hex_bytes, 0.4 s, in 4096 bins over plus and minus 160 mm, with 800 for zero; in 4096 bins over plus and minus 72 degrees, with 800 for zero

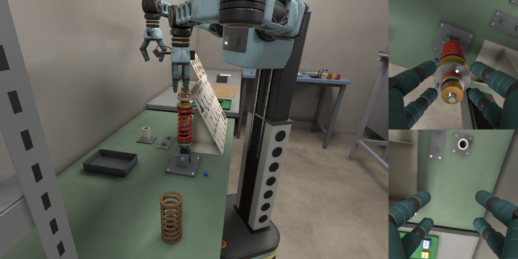R -189 112 1087, 0 100 0, -100 0 2, 50, tips 19 -33 131, 19 33 131, -19 33 131, -19 -33 131. L -45 173 772, 0 100 0, -13 0 99, 37, tips 18 27 131, 19 -27 131, -19 -27 131, -19 27 131. Base. Camera 511, 1 40 92, 100 -3 0

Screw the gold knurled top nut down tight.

8008008008008008008D48008008008008008008008008008008008007CA7687F8800804365AA2800800800800800800800800800800800800800800800
